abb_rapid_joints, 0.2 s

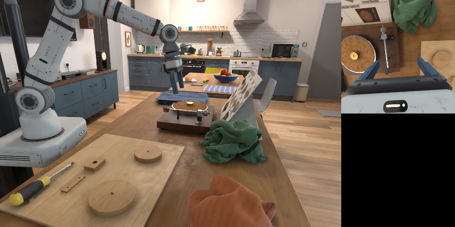R joints -11 22 89 -6 57 25, 643 92 212, 21 -4 -98, -21 -98 0, 108. Torso joints 405. Base. Camera 649 -790 401, -4 94 -33, 100 5 2
MoveAbsJ [-10.7,22.4,89.2,-5.6,56.9,25.2], vmax, fine, tool0;
g_MoveTo 107.7;
Set_torso [405.0];
Set_base [0.0,0.0,0.0];

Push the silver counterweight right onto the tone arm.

MoveAbsJ [-10.5,22.0,89.6,-5.6,57.0,24.9], vmax, fine, tool0;
